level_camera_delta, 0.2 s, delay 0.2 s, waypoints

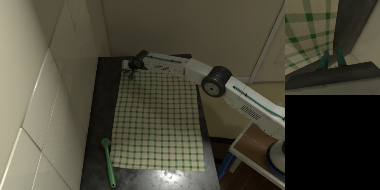R -149 1070 1075, -53 75 39, -85 -46 -26, 24. Camera 1096, -2 77 63, 100 3 0

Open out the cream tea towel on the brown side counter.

R501498499500499500500
